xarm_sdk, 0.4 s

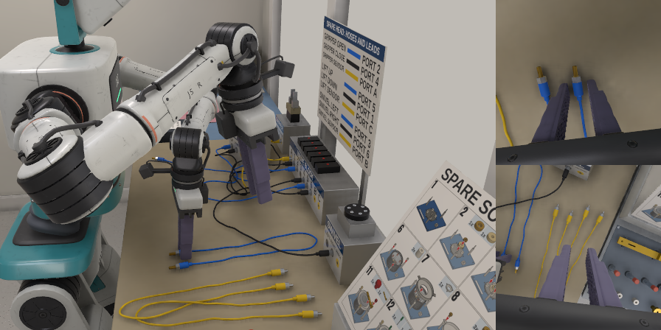R 406 -351 1099, 19 5 -98, 25 -97 0, 23. L 273 -157 855, -8 -1 -100, -11 99 -1, 27. Base. Camera 270 -1067 1497, 14 89 -43, 99 -15 1
right.set_servo_cartesian([406.5, -351.0, 1099.0, -179.8, -11.3, 14.4])
right.set_gripper_position(153)
left.set_servo_cartesian([272.9, -157.0, 854.5, -179.6, -4.4, -173.9])
left.set_gripper_position(180)
base.move(0.0, 0.0, 0.0)

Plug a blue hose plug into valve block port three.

left.set_servo_cartesian([272.9, -157.0, 859.8, -179.6, -4.4, -174.0])
left.set_gripper_position(1)
